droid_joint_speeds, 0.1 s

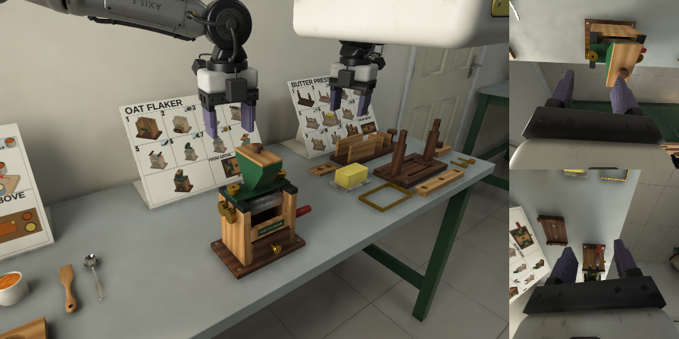R joints 55 60 -88 139 -123 84 -25, 299 -227 1139, 0 0 -100, -97 -26 0, 60. L joints 82 33 -114 137 -116 76 -80, 294 111 1159, 0 0 -100, -14 -99 0, 61. Torso joints 703. Base. Camera -189 381 1349, 74 -50 -45, -56 -83 -1

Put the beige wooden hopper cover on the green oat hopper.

[0.00, 0.01, 0.00, 0.00, 0.00, 0.00, -0.01, 0.36, 0.15, 0.61, -0.28, 0.09, -0.04, -0.22, -1.08, 0.33, 0.000, 0.000, 0.000, 0.00]
